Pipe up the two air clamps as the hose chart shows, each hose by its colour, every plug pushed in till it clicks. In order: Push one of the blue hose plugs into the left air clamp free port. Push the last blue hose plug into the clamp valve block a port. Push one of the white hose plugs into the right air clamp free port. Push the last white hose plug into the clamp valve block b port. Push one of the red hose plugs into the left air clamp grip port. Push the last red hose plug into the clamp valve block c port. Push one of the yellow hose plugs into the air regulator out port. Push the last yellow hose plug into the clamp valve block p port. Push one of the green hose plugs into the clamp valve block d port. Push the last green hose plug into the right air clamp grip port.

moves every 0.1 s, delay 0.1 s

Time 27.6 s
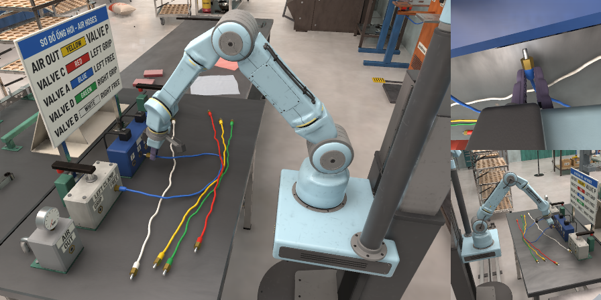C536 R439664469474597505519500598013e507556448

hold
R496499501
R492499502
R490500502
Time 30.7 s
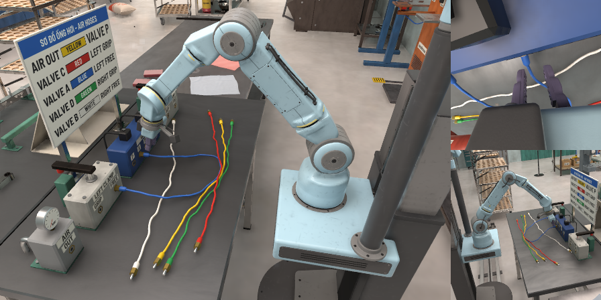C536 R437654473477597507531500595027e509554444

R507492510499518497500
R507494512499517496500
R506496514498517496500
R505498514498518497500
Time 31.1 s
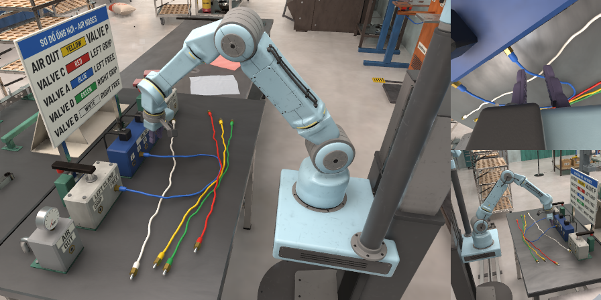C536 R440651477485598510555500584027e508555442

R505500515498518497500
R504500514497517497500
R504501514497517498500
R504502514497518498500
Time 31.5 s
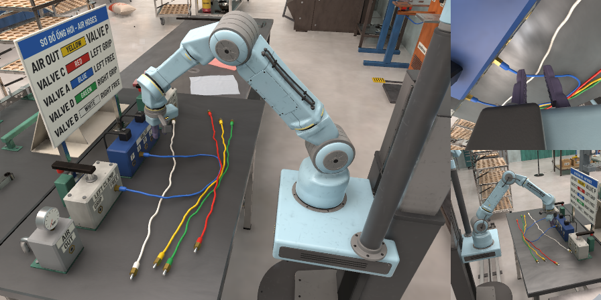C536 R442651484491599509575500566027e505557442

R503502514497518498500
R503503515497518498500
R503504514497517498500
R502504514497517498500
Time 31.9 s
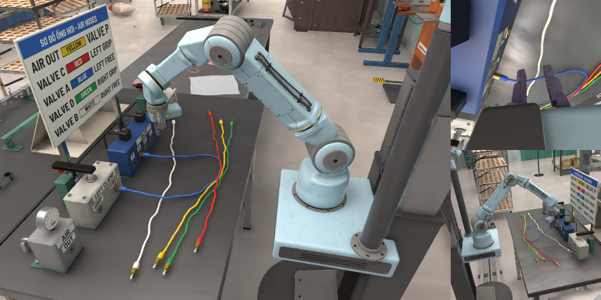C536 R444652490497600506590500543027e502560444

R502504514496518498500
R502504514496517499500
R502504514497517500500
R502504514497518500500
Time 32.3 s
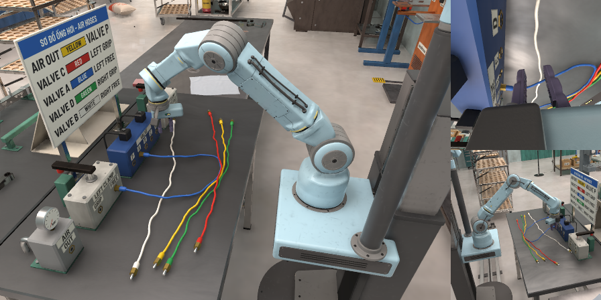C536 R444654496499600502598500518027e499564448

R502504514496518500500e492510507
R502504513496517500500
R502504514497516500500
R503503515497515500500
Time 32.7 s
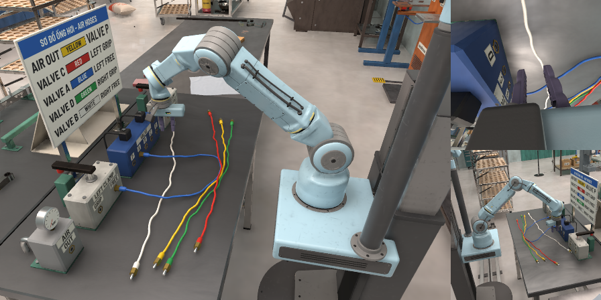C536 R445656502499600496600500492027e496568451

R503503514498511500500
R503502511499505500500
R502501507499502500500
hold
